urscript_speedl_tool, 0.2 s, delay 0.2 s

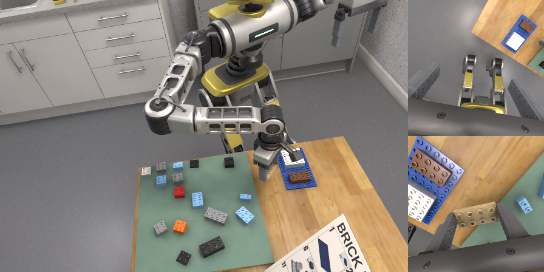R 106 740 543, 0 100 0, -58 0 -81, 63. L 354 437 744, 0 100 0, -92 0 -40, 110. Base. Camera 823, -9 72 69, 99 13 0

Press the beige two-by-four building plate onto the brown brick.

speedl(in_tool([0.051, -0.050, 0.001, 0.00, 0.02, 0.70]), a=5) # right
rq_move(133) # right
speedl(in_tool([0.000, 0.000, 0.000, 0.00, 0.00, 0.00]), a=5) # left
rq_move(0) # left
set_base([0.000, 0.000, 0.00])
